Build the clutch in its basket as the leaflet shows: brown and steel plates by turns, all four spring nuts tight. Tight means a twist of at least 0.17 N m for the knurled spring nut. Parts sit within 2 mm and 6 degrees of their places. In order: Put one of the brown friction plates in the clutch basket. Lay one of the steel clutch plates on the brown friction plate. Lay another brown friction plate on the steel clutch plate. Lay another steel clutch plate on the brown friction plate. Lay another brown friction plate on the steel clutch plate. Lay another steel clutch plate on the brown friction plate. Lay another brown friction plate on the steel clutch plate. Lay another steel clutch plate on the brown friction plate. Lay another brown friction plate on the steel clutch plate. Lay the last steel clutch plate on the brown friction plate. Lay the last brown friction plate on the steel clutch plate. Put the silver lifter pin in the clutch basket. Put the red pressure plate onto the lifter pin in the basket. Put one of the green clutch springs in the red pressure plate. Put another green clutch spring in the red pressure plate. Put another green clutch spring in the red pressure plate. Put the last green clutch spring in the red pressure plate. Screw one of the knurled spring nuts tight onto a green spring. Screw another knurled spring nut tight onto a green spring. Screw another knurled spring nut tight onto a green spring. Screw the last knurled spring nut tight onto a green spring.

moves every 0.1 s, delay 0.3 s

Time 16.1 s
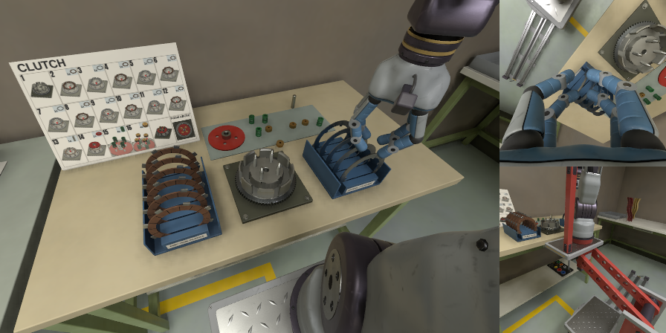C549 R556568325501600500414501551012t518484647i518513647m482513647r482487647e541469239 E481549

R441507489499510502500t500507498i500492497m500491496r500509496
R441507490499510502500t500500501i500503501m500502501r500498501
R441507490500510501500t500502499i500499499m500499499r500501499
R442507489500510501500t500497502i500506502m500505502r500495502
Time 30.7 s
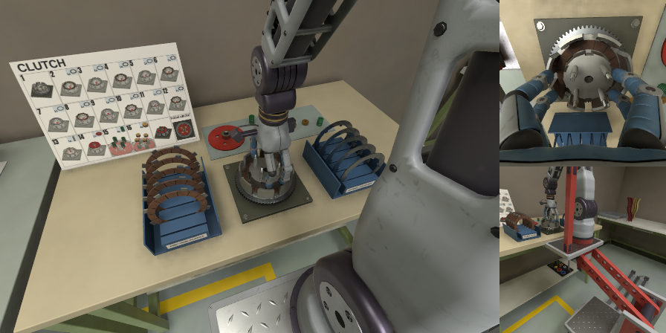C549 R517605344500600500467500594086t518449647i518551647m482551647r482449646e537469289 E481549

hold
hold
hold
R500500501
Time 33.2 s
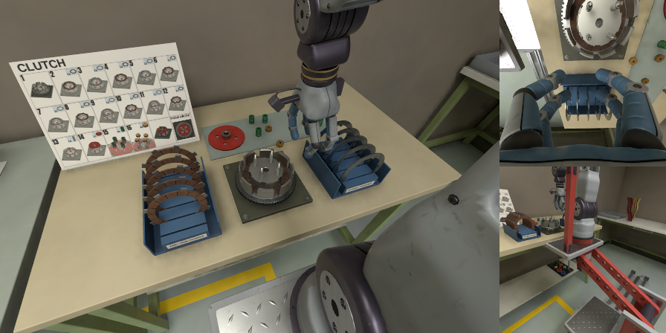C549 R541583344511599504466499594041t518469647i518526647m482527647r482474647e545466266 E481549

R547507498502500495500t500506500i500496500m500495500r500504500
R534515499502500494500t500506500
R518520500502500494500t500505498i500490497m500490497r500509497
R507520500501500494500t500502500i500499500m500499500r500501500
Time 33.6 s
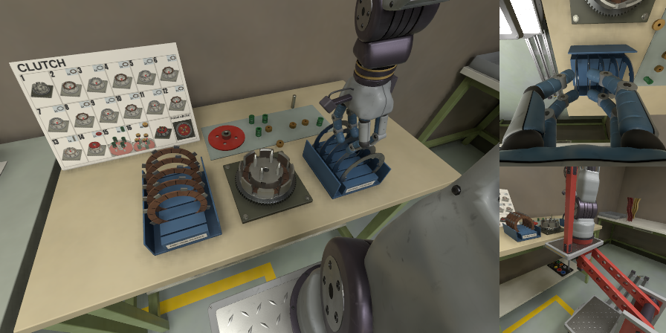C549 R568582343517598506467500594014t518484647i518514647m482514647r482486647e545466264 E481549

R501513500501500496500t500501500m500501500
R500506501
hold
R501500501
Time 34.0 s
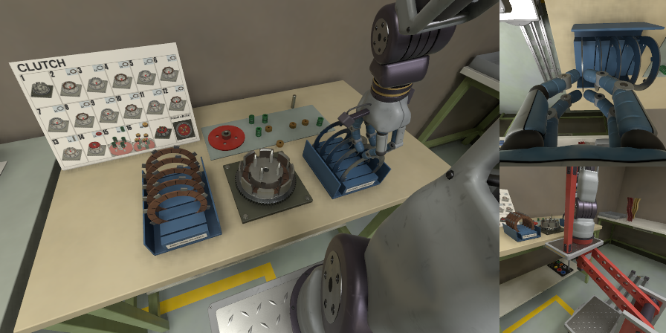C549 R575588343523597508467500594003t518489646i518508645m482508646r482492645e546466268 E481549

R501500500
hold
hold
hold
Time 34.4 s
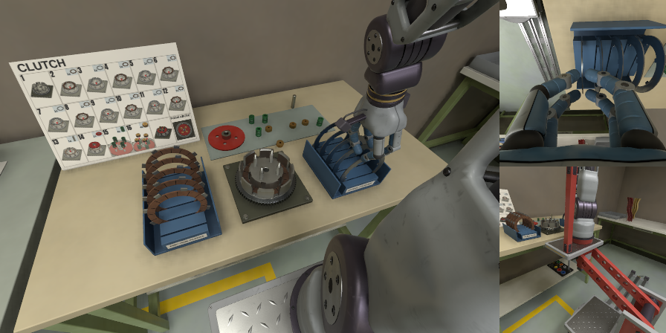C549 R575590343524597509467500594007t518489647i518511647m482511647r482489647e546466269 E481549

R501503500
R501506500
R502511500
R502513500
R501513500
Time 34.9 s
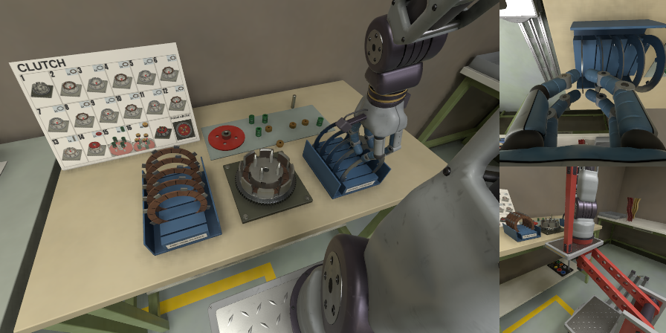C549 R575590343524597509467500594007t518489647i518511647m482511647r482489647e546466270 E481549

R500510499
R500506500
R500502500
hold
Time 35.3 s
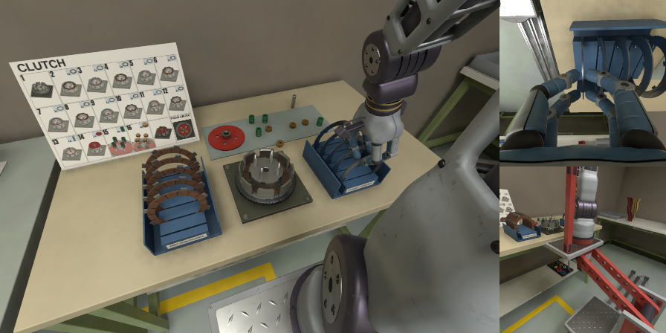C549 R576595343524597508467500594007t518489647i518511647m482511647r482489647e547466274 E481549

Rt500502500i500498500m500498500r500502500
Rt500505500i500495500m500495500r500505500
Rt500505500m500495500
Rt500505500i500495500m500494500r500505500
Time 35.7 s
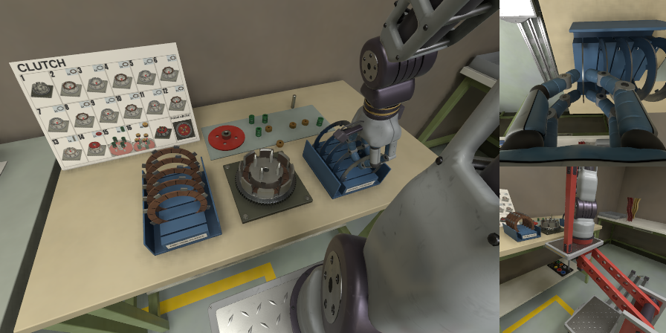C549 R576596343524597508467500594006t518489647i518511647m482511647r482489647e547466275 E481549

Rt500507497i500490495m500490495r500510495
Rt500520488i500471482m500471482r500528482
Rt500530478i500457465m500458465r500542466
Rt500532475i500455461m500456461r500544462
Rt500531476m500456462r500543463
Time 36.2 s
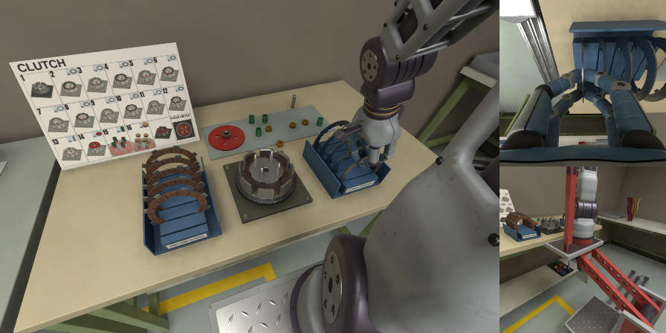C549 R576596343524597509467500594000t518493647i518508647m482507647r482493647e547466275 E481549

Rt500531477i500456462
R500496500
R500488500
R500477501499501500500
R500468500498501500500
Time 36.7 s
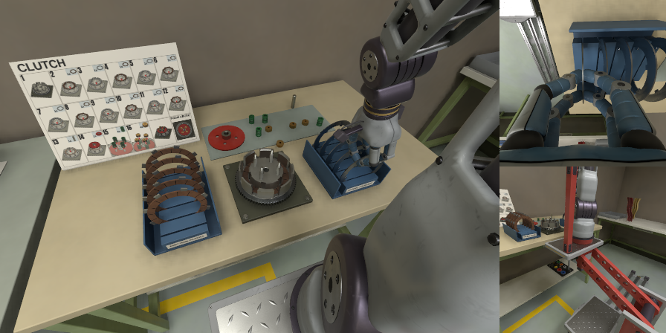C549 R576596343524597509467500594000t518495645i518506646m482506645r482495645e547466275 E481549

R498462501494501499500
R493460502489501498500
R485467507484502498500
R475478509481503497500
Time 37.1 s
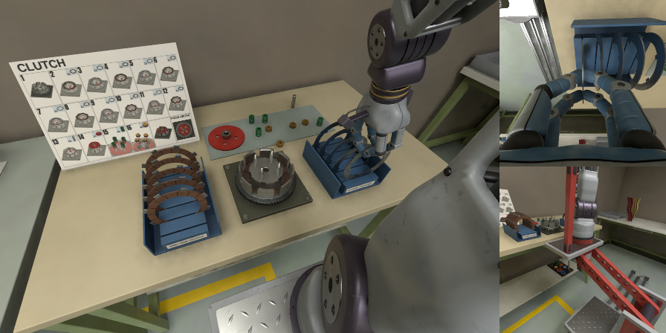C549 R576584343525597505467503594000t519495645i518506646m482506645r482495645e545466267 E481549

R467490511480503497500
R462495511480502497500
R461498511480503498500
R460498512480503498500
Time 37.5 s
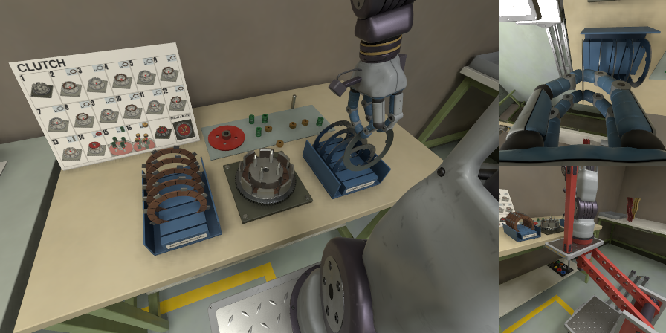C549 R567574346528594482471527592000t519495645i518506646m482506645r482495645e546466276 E481549

R460499512480503497500
R458501511480503497500
R457507512480503498500
R456513513480503498500
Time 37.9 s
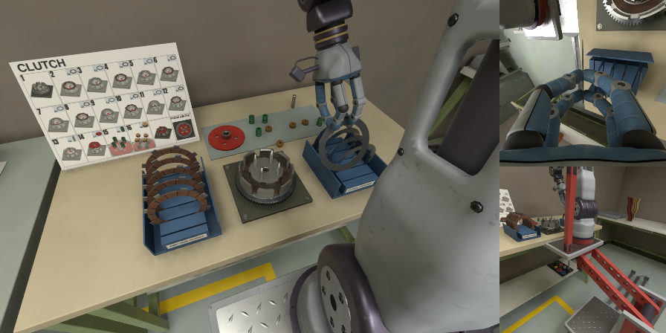C549 R553573349530586459475548584000t519495645i518506646m482506645r482495645e543469291 E481549

R455518513480502498500
R454520512481502497500
R455521512481503497500
R457522512481503498500
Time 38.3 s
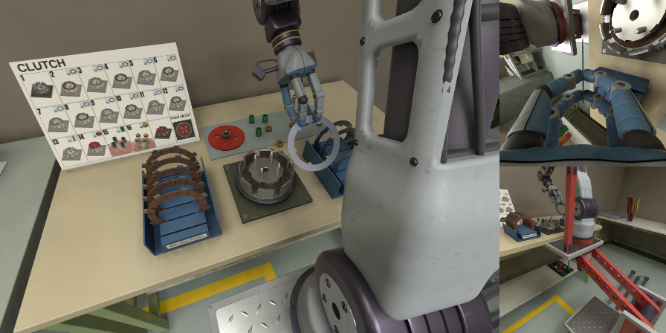C549 R533577353532568434481573566000t519495645i518506646m482506645r482495645e532481319 E481549

R464526509483503498500
R475530506486502498500
R487530504489502499500
R495525502492501500500
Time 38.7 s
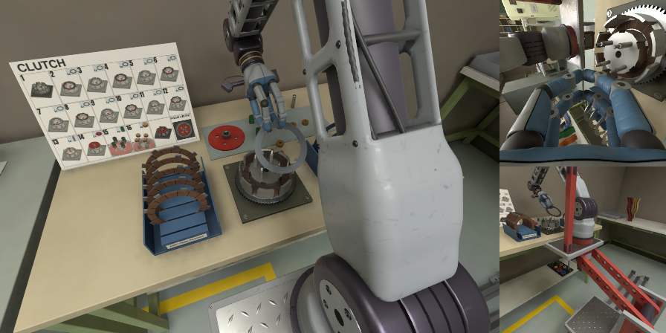C549 R516585357532548418486588546000t519495645i518506646m482506645r482495645e520498337 E481549

R499517501496501500500
R500508500498501500500
hold
hold
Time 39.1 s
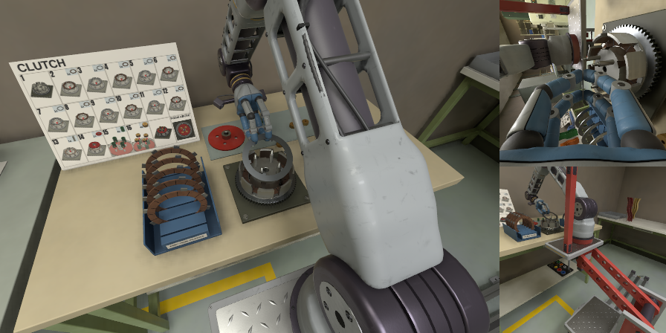C549 R512595358531537413487593535000t519495645i518506646m482506645r482495645e516509346 E481549

hold
hold
R500503500
R500506500
R500510500
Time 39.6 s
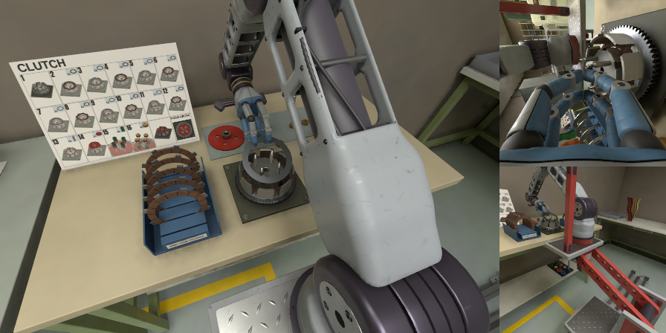C549 R512595358530537412488593535000t519495645i518506646m482506645r482495645e516510346 E481549

R500512499500499499500
R500513500
R500510500t500524484i500464473m500465474r500535475
Rt500509496i500486494m500486494r500513494
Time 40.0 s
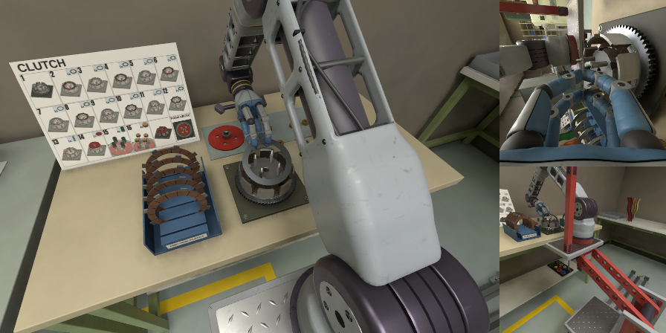C549 R512599358531537412488593535000t519495645i518506646m482506645r482495645e516512348 E481549

Rt500499500i500500501m500499500r500501500
R500500500i500501500m500501500r500499500
Rt500500499
Rt500500499i500500499m500500499r500500499
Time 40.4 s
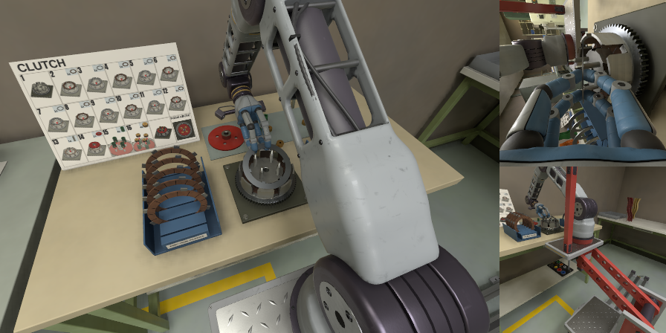C549 R512602358531537412488593535000t519494646i518507646m482507646r482493646e515513349 E481549

Rt500499499i500501499m500501499r500499499
hold
R499500501
R498497505503500501500
R496494510507500503500
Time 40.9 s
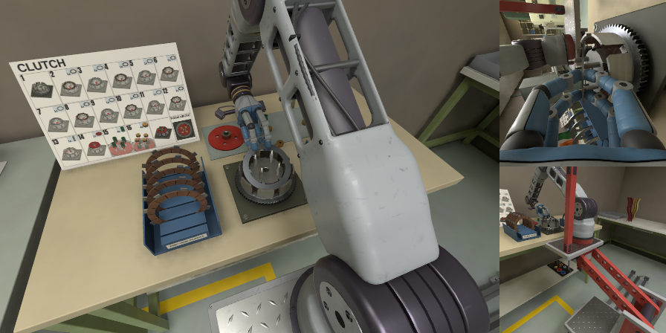C549 R512602358531537412488593535001t519492645i518509646m482509646r482492646e515513349 E481549

R496492513507500503500
R496493514505500502500
R498495510503500501500t500499501i500501501m500501501r500499501
R499497505t500498501r500498501
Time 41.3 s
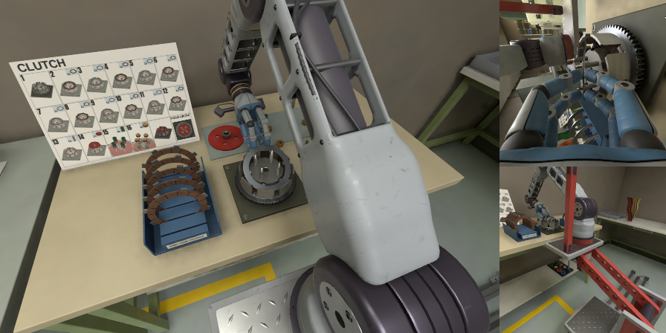C549 R511600361531542415486591540002t519492645i518510646m482509646r482491645e516511347 E481549

Rt500498501m500502501
Rt500498501i500501500
R499500500
Rr500499501
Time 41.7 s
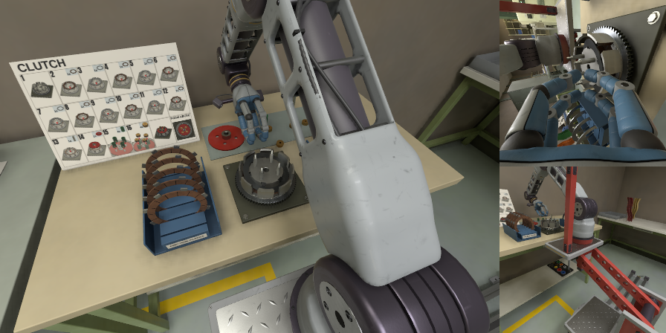C549 R510599364530546416485589543004t519490646i518511646m482510646r482490646e516511347 E481549

hold
Rr500499500
hold
R501498499502499501500t500496500i500503500m500504500r500496500
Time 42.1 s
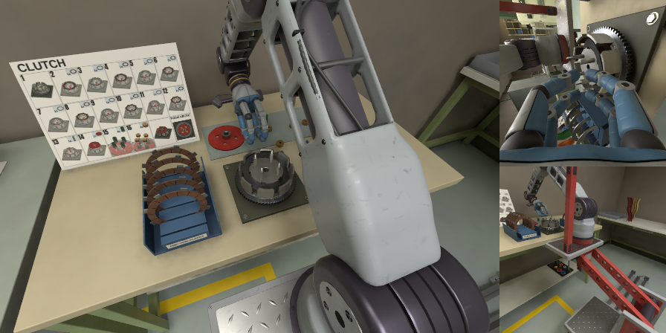C549 R510599364530546416485589543007t519489646i518511646m482511647r482489647e516511347 E481549

R501495497506497504500t500493500i500507500m500507500r500493500
R502490495510495506500t500490500i500510500m500510500r500490500
R502486494513494509500t500489500i500512500m500511500r500489500
R503486492515493510500t500489500i500512500m500512500r500488500
R503488490516492511500t500489500i500512500m500512500r500488500
R503492488515492510500t500489500i500512500m500512500r500488500
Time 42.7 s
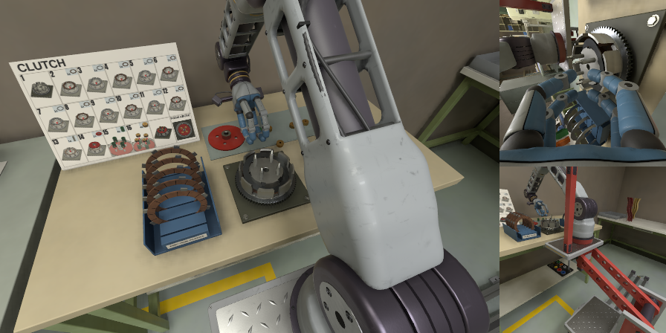C549 R510597363531553421479585549018t519483646i518517646m482517647r482483647e517506343 E481549

R504495487515492510500t500488500i500512500m500512500r500488500
R505498486516492510500t500488500i500512500m500512500r500488500
R506499485516492511500t500488500i500512500m500512500r500488500
R506499485516492511500t500489500i500512500m500512500r500488500
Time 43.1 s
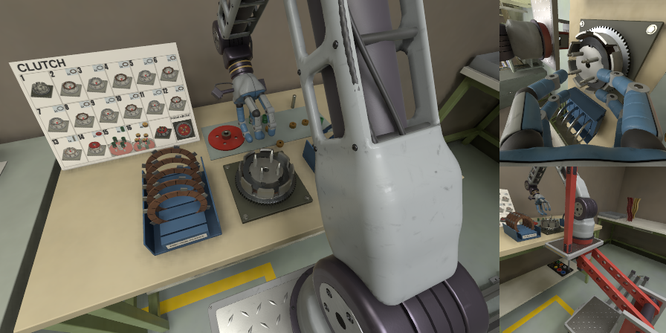C549 R512593359529574439460567563050t519467647i518532646m482532647r482468647e522488325 E481549

R506499485515492511500t500491500i500510500m500510500r500490500
R505499484515492510500t500495500
R505500484515492510500
R506500484516493511500
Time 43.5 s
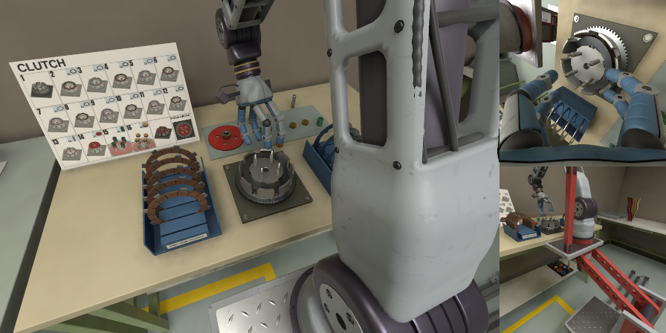C549 R514593354522589460444545570078t519453647i518546647m482546647r482454647e528477309 E481549

R506501485516493511500
R505507488514493509500
R503517492511494507500
R502524496508496506500
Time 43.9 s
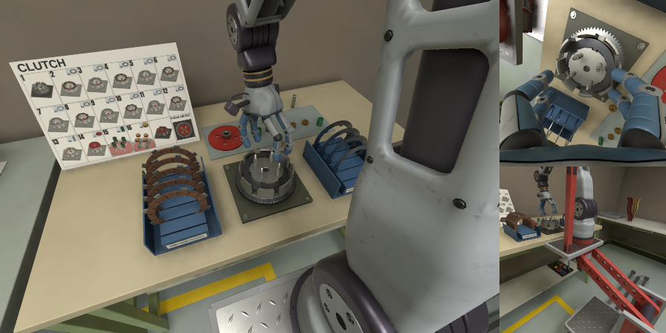C549 R516593349513597479433524570086t519449647i518551647m482551647r482449647e533471295 E481549

R500523498506497505500
R500517500504498503500
R500509500
hold
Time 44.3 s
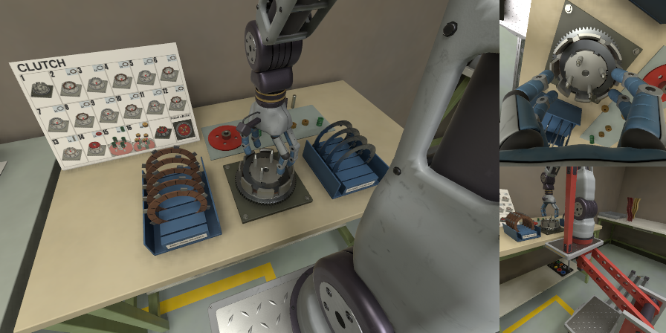C549 R517599346503600496425505566086t519449647i518551647m482551647r482449647e537468287 E481549

hold
hold
hold
R500501500501500500500
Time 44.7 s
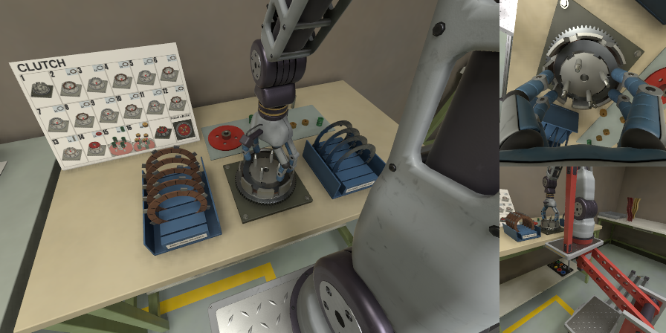C549 R517604346500600499424500565086t519449647i518551647m482551647r482449647e537469289 E481549

R500503500
R500505499
R500506500
R500506500
R500506501
R500505500
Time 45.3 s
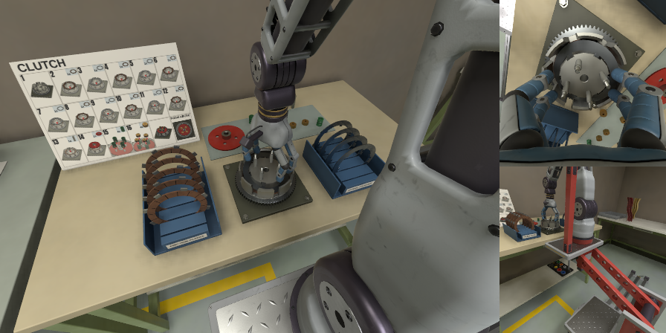C549 R517605346500600500424500565086t519449647i518551647m482551647r482449647e537469289 E481549

R499504501
R499503501
R498503501
hold
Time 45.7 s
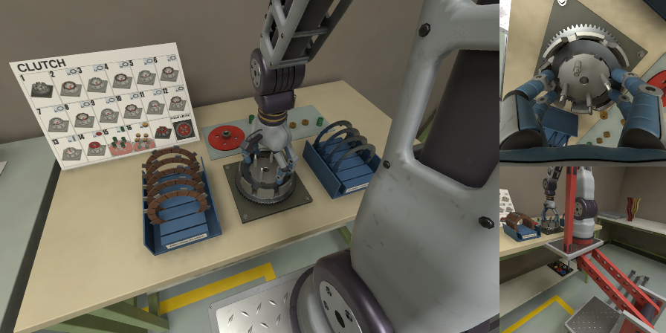C549 R517607346500600500424500565086t519449647i518551647m482551647r482449647e536469291 E481549

R498502501
hold
R499500501
R499498501
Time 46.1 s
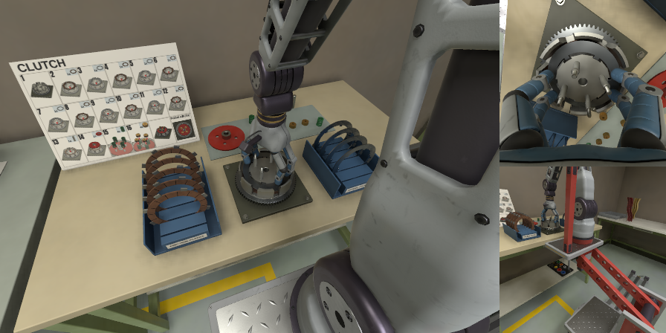C549 R516608346500600501424499565085t519449647i518550646m482550647r482449647e535470292 E481549

hold
R499498501
R499498501
R499497501
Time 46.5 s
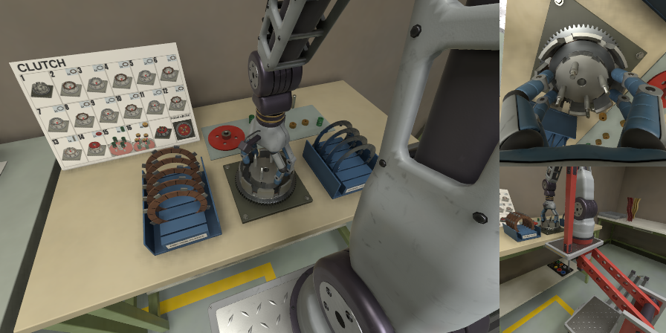C549 R516608347500600500424500565086t519449647i518551647m482551647r482449647e535470293 E481549

R500496500
R501494499
R501494499
R501494499
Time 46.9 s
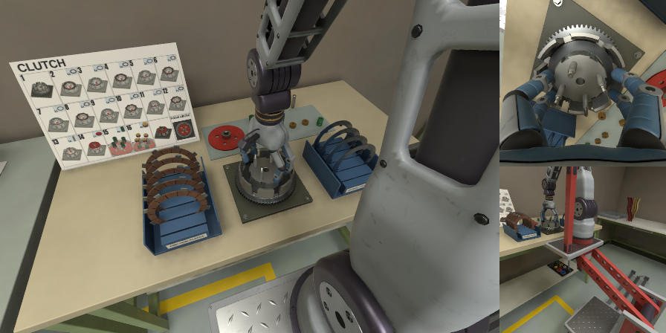C549 R515607347500600500424500565086t519449647i518551647m482551647r482449647e535470292 E481549

R502494499
R502495500
hold
hold
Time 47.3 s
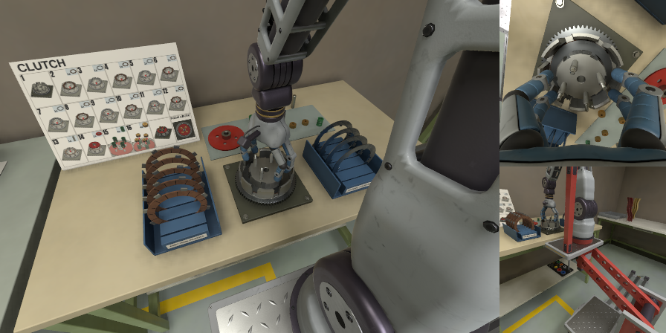C549 R516604347500600500424500565086t519449647i518551647m482551647r482449647e536469289 E481549

hold
R500491499
R500481499t500504500i500498500m500499500r500501500
R498467499500504500500t500507500i500495500m500495500r500505500
R495460498500508500500t500510500i500491500m500492500r500508500
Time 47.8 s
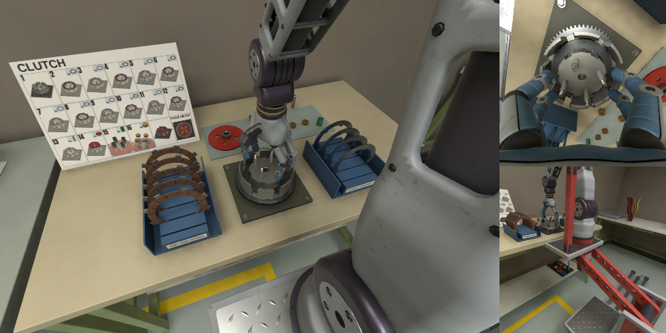C549 R516603347500600500424500565086t519449647i518551647m482551647r482449647e537469288 E481549

R486460492500511500500t500510500i500489500m500489500r500511500
R476469485500511500500i500488500m500489500r500512500
R464480477500510500500t500504500i500488500m500488500r500512500
R456489471500509500500t500505500i500488500m500488500r500512500
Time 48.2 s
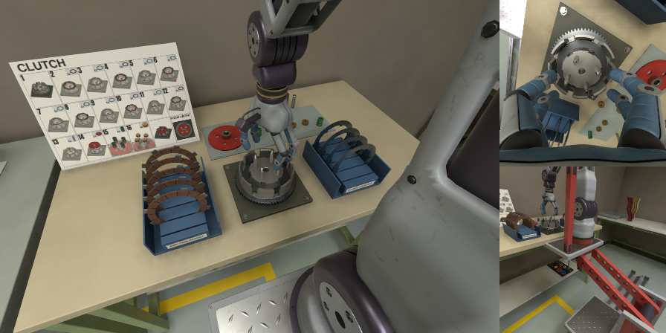C549 R515590346500600501429500570072t519457647i518545647m482545647r482454647e541466276 E481549

R451494468499508500500t500508500i500488500m500488500r500512500
R450495468499507501500t500511500i500488500m500488500r500512500
R450494468499507501500t500511500i500488500m500488500r500512500
R451494468499507501500t500511500i500488500m500488500r500512500
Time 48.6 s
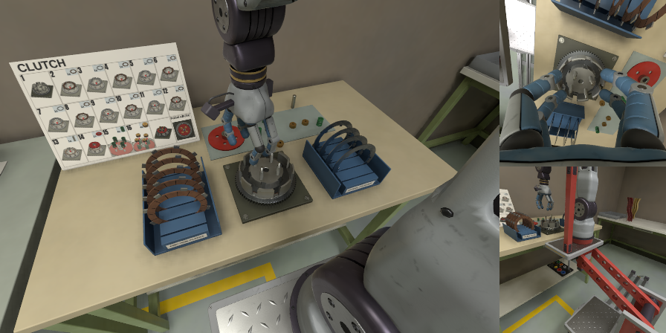C549 R500582336501600501440500580051t519464647i518531647m482532647r482468647e542466270 E481549

R452493469499507501500t500511500i500489500m500488500r500512500
R454495471500508501500t500511500i500495500m500494500r500506500
R462504476500510501500t500505500i500496500m500495500r500505500
R471513483499511501500t500505500
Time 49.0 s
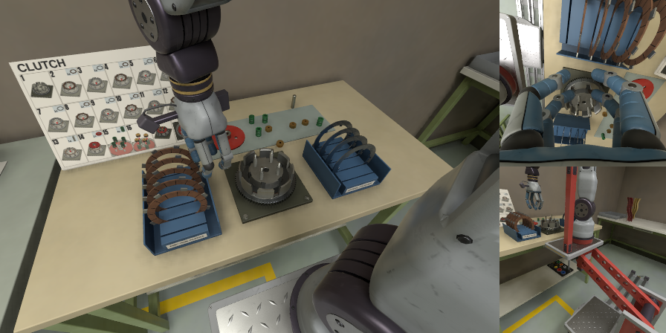C549 R480580323501600501448500585024t519478647i518517647m482518647r482482647e539466270 E481549

R484519491499511501500t500505498i500490497m500490497r500510497
R494520496499509501500t500502500i500499500m500499500r500501500
R500514499500506500500t500501500m500501500r500499500
hold
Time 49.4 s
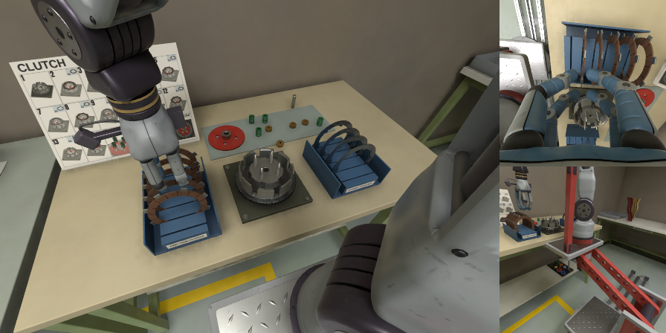C549 R467581315500600501458500591011t519486647i518513647m482512647r482488647e534467272 E481549

R500501500
R500501500
hold
hold
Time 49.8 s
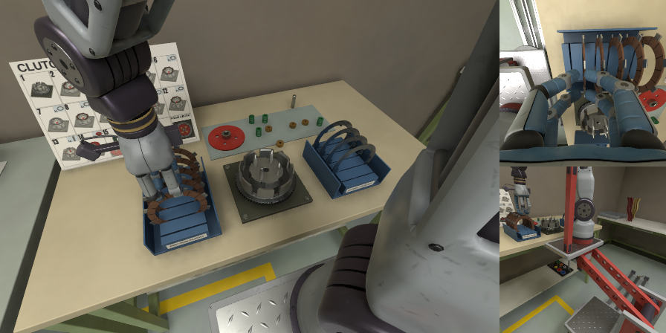C549 R466586314501600500467500594006t519488646i518511647m482511647r482489647e530467274 E481549

hold
R499503500
R499507501499500501500
R499512501
R500514501
